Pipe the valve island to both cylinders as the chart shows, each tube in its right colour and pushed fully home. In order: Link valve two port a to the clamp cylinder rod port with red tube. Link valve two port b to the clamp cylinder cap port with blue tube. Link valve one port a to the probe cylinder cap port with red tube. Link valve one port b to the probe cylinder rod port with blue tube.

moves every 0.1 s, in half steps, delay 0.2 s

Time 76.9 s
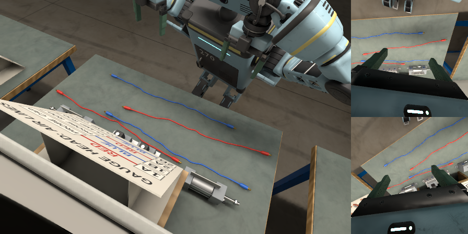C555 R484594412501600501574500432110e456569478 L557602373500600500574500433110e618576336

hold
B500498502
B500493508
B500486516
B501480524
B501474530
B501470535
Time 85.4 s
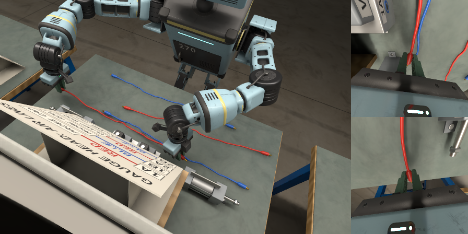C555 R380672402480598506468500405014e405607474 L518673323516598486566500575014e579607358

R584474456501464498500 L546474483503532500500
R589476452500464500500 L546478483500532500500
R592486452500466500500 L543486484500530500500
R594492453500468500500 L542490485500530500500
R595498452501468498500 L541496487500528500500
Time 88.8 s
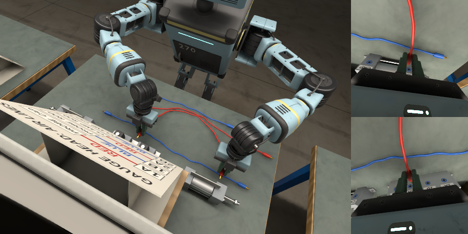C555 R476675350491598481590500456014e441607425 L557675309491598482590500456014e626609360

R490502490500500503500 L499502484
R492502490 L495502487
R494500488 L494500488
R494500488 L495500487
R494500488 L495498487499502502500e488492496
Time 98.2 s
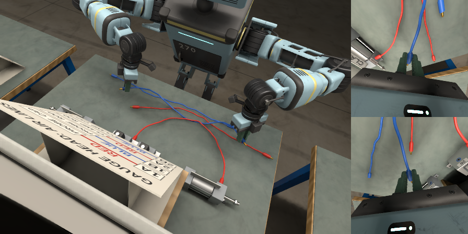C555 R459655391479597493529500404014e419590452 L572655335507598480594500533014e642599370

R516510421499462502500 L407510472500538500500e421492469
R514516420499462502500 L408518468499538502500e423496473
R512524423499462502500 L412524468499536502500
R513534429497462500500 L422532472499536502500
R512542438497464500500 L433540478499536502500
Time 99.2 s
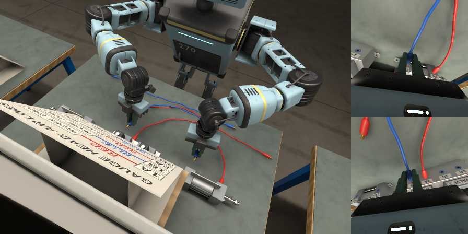C555 R467669357488597481584500446014e432603432 L531669323493598481594500465014e608604357

R500514500 L500512500500506500500
hold
R500500500
L500500500
hold
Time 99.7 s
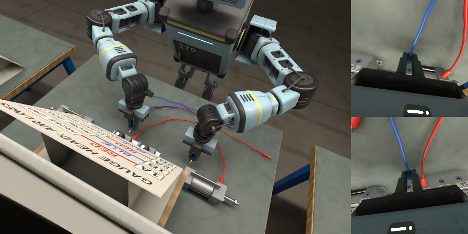C555 R467675356489597479589500455014e432607431 L530675323490598481589500455014e607606357

hold
hold
R500500500500498500500
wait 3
R493502500 L502502494
R485502497501500498500e499494502 L505502486
R480504493e500496500 L504504481
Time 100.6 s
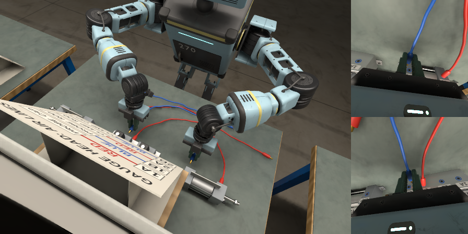C555 R467675356489597479590500456014e432607431 L530675323491598481589500455014e607606357

R480504491501500498500e496506502 L502504480
R481506492503500500500e500512497 L500504483
R487500491e503506495 L497500483
R492496487e507500493 L494494484
R494502488e506504495 L496502488
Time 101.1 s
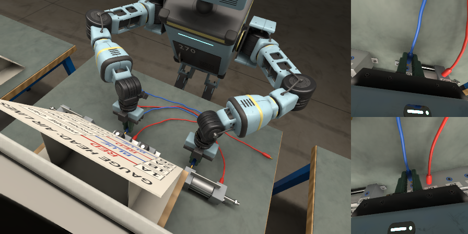C555 R462676354490598481590500456014e431608432 L530676318491598482590500455014e606608356

R494502488e506502495 L494502488
R495500487 L494502488
R495502487 L492500487
R491500484 L491500482
R489500480 L489500480
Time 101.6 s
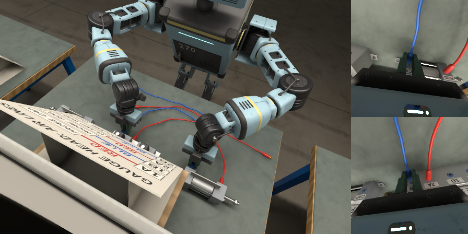C555 R461676351490598481590500456014e433608430 L529676315491598482590500456014e603608356

R490500479 L489500480
R489500478 L487500476
R487500476 L487500476
L489500480
hold
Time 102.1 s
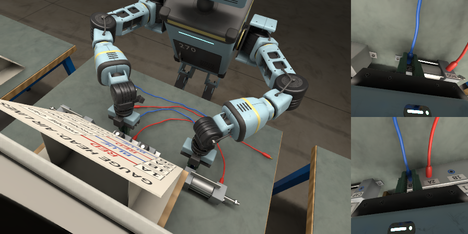C555 R459676348491598483590501456014e435609428 L528676313492598483590500456014e600609356

hold
R495500489 L494500488
R498500496 L496500495
R500500500 L500500500
R500500503 L500500503
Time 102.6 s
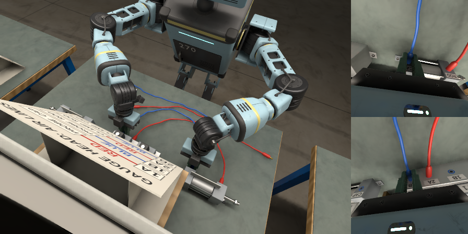C555 R459676348491598482590500456014e435609428 L528676313492598483590500456014e600609356

R502500504
hold
hold
hold
R502500504501500498520 L500498503500500500520
hold
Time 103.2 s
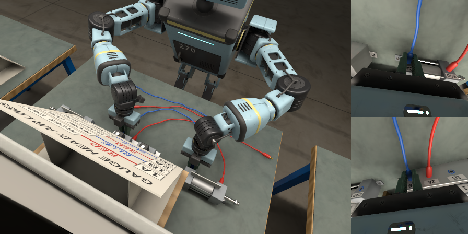C555 R459676348490598481590500456014e434609429 L528676313491598481590500456014e602609356

hold
hold
R500498500 L500500500500498500500
R499484504500506500500 L505486503500492500500
R502470511500510500500 L514470508500486500500
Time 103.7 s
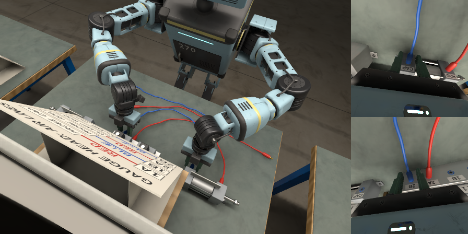C555 R460676349491598481590500456034e434609429 L528676313491598481590500456034e602609356

R505464521500516500500 L532462510500478500500
R508464527500520500500 L551466514500470500500
R508470535500522500500 L569472516500468500500e561474513
R506478541500524500500 L584480520500466500500e571474518
R506486543500526500500 L589484519500464500500
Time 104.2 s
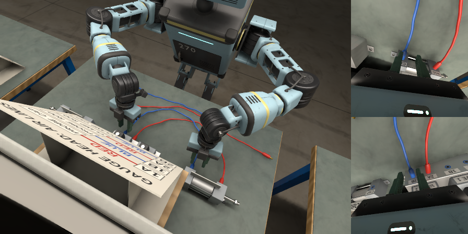C555 R461669353489598482584500446034e432604431 L535668316494598480596500471034e608605357

R505488542500526500500 L589488519501464498500
R506494541501524498500 L586494516503466500500
R505496538501524498500 L580498514503466500500
R506498536502524501500 L577500515500464500500
R506500533502524501500 L575500515500464500500
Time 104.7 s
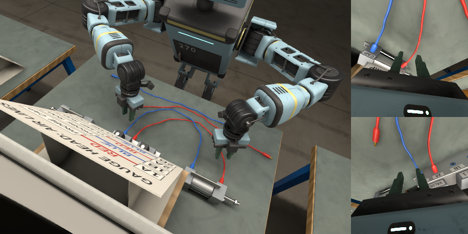C555 R462665364485598485569499428034e428599437 L558664320500598479600500504034e628602362

R506502533500526500500 L575502515501464498500e549504527
R505504535501526498500e494490513 L573504514501466498500e549506527
R505506535501524498500e495488511 L572506516500466500500e550512530
R506508533500524500500 L572506516500464500500e550516533
R506510536500524500500 L572510516501464498500e546518532
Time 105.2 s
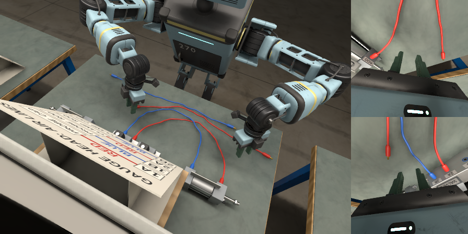C555 R464665374482598489550500413034e426597439 L579665324508598481593500537034e644604370

R505510535500526500500 L570510515501464498500e543518533
R504512532500526500500 L566512514500466500500e538514534
R505516528500524500500 L560516512500466500500e534518528
R504518525501524498500 L554518511500466500500e526518526
R503518519500524500500 L548520509500466500500e522516520
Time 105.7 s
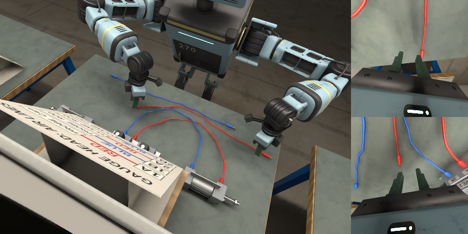C555 R465667383480598493528499404034e425596442 L598667329513598484575501566034e656608379

R502522521501520498500 L538520509501470498500e517516517
R502512514500514500500 L529512508501478498500e512508514
R500510510500510500500 L519508504500486500500
R501506506 L510504502500492500500
R500502503500502500500
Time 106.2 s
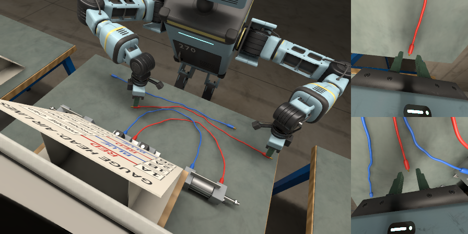C555 R466672389479598498509500400034e424598442 L610672331518598489554500584034e662613384

L500502500
hold
hold
R502516501500498500497 L498516499500504500497
R503532502500496500496 L496532499500508500496
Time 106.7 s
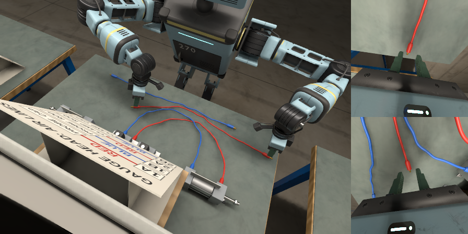C555 R467673390479598498506499400034e424598442 L612673332518598489551500586034e662613385

R502544504 L496544499500508500500
R502544501500498500500 L496546499502506501500
R502536501 L498536499
R500524500 L498522499499502502500
R500512500 L500510500
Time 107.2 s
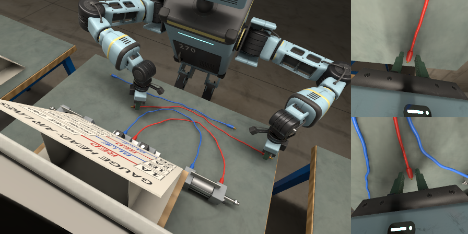C555 R467682390479598498508500400030e424603440 L611682331517598489555499583030e662615384

hold
hold
R500504500501500498471 L500506500500500500471
hold
hold
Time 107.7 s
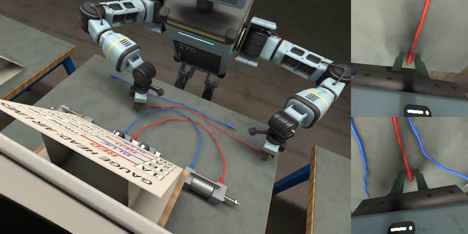C555 R467684390479598498508500400029e424604440 L611683331517598488556500583029e662615384

L498506496
hold
hold
R498490496499498502500 L498492496500502500500
R496474495499496502500 L495476497500504500500
R492452497500492500500e493468517 L486452500499512502500
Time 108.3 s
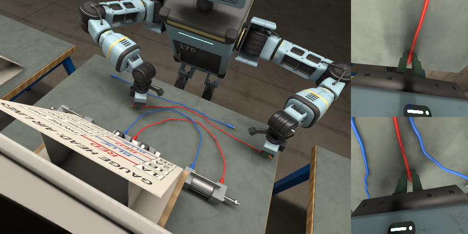C555 R467684391480598499508500400014e424604440 L611683332517598489556500583014e662615384

R483438500500488500500e490462525 L474438502500518500500
R473430496500482500500 L457430502500526500500
R467430494500478500500 L440430502500532500500
R461434490500476500500 L427434500500532500500e463458469
R459446489502476501500 L416446502501532498500e451454461
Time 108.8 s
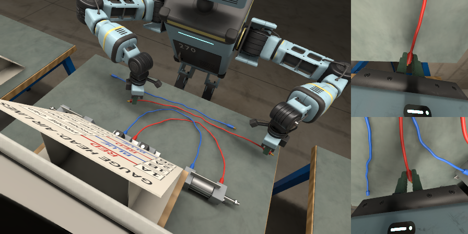C555 R464671390479598496518500402014e422597445 L605671332515598486567500574014e660612382

R459458489502478501500 L407458504500532500500
R460468487500478500500 L403470506500532500500
R463480484500478500500 L399480505500530500500
R465488483500480500500 L395488507500528500500
R465496483500480500500 L395494507500528500500e423476463
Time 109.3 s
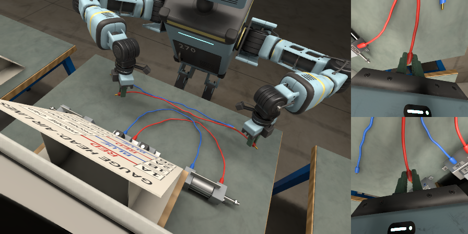C555 R453657387481598492539500408014e418593453 L582657332510598482586500550014e647602372

R468498483499480502500 L397498508499528502500e421474469
R471500485499480502500 L397500508499526502500
R474500484500482500500 L397500508500526500500
R475502483500482500500 L394500509502528501500
R475502483500482500500 L394502509502528501500e411492484
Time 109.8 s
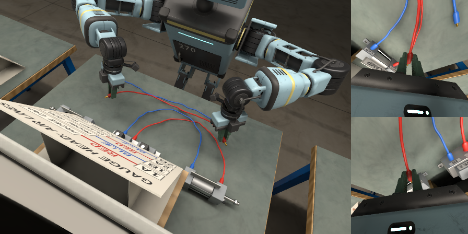C555 R444655382482598488557500418014e415595456 L553655334506598480597500526014e625596363

R478506482500480500500 L395506510499526502500
R480510483500480500500 L395510510499528502500
R480516483500480500500 L398518510499530502500
R481524482500478500500 L400522511499530502500e412514500
R485532482500478500500 L404532511500530500500e416516505
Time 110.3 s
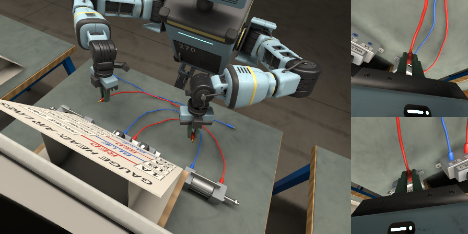C555 R437657377485598486571500429014e414597456 L524657337500598480600500500014e600595359

R489540485499476502500e498516496 L413540510500532500500
R491546489499476502500e496520499 L429546507499534502500
R492548490500478500500e496522499 L449548503499532502500
R496546495500482500500 L472546502499526502500
R500536497500486500500 L487536501499518502500
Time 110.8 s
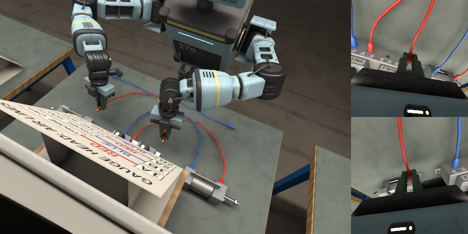C555 R433666373488598482584500446014e414602455 L499666340494598480596500470014e578601360

R500524500500492500500 L497524500500510500500
R500512500 L500512500500506500500
hold
hold
L500500500
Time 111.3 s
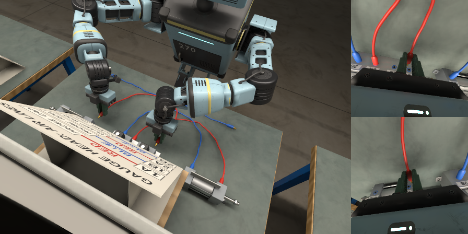C555 R433675372490598481590500456014e413607455 L495674340491598481590500456014e576607359

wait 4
R492502497 L502502494
R483504496 L504502488
R479504495 L504504481
R480504493500498500500 L502504480
R482504490 L501502481
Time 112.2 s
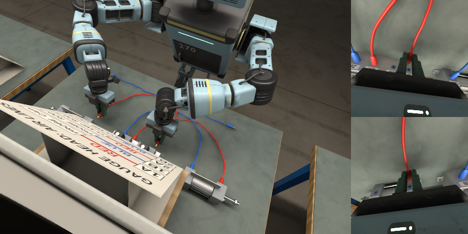C555 R431675372490598481590500455014e413607455 L495675339491598481590500456014e576607359

R488502489 L497500483
R492500487 L495500487
R494500488 L494500488
R495500489 L494500488
R495500489 L494500488
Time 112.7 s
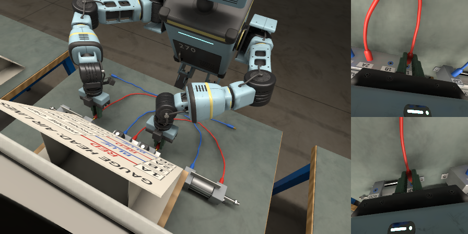C555 R427676370491598481590500456014e413608454 L495675334491598482590500456014e575609359

R493500485 L493500485
R493500483 L491498482
R489500480 L489498480
R489500480 L489498480
R489500478 L487498476
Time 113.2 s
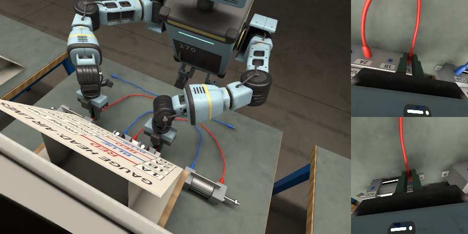C555 R426676367491598482590500456014e415609451 L494676331491598482590500456014e572610360

R488500475 L486500475
hold
hold
R495500489 L492498490
R498500496 L497498498
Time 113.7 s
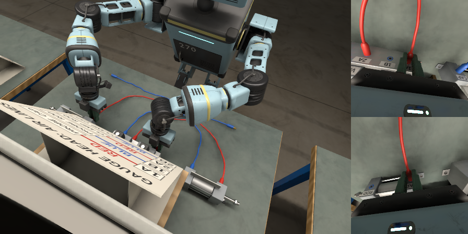C555 R425676365491598483590501456014e416610449 L493676330492598483590499456014e570611361

R500500500 L499498502
R502500501 L500498503
R502500501 L500498503
hold
hold
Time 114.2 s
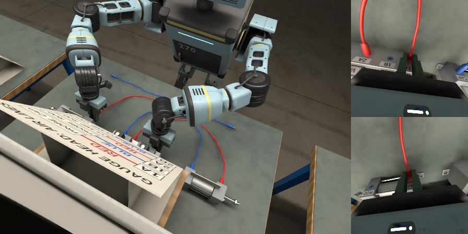C555 R425676365491598482590500456014e415609450 L493676330491598482590500456014e572610360

R500500503500500500520 L499498504500500500520
hold
hold
hold
R500492503500504500500 L504492501500496500500
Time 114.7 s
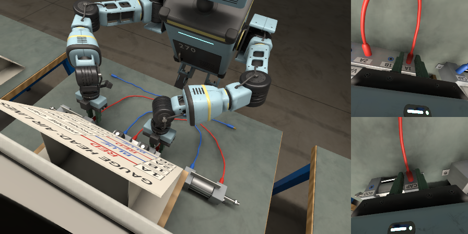C555 R425676366490598481590500456034e415609451 L493675331491598481590500456034e572610360

R501478508500512500500 L511478505500488500500e506480499
R504464522498520499500e493474517 L522466513500480500500e521470498
R506462541498528499500 L540462523500474500500e536466494
R504466557500532500500 L561466528500468500500
R505476569501536498500 L579476533501464498500
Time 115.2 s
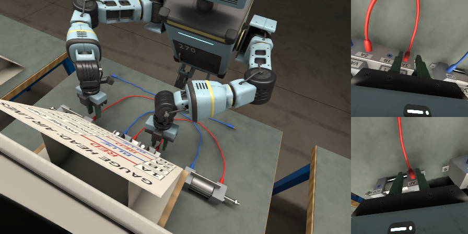C555 R426671369489598482584500446034e414606453 L497670333493598480594500466034e575607360

R507484578501538498500 L589486537501464498500e575474494
R506488579500536500500 L590488539501464498500e577474498
R504490578500536500500 L586492538503464500500e570482500
R503494573501538498500 L582496536503464500500e567488503
R504500568503538500500 L579500533501464498500e563490505
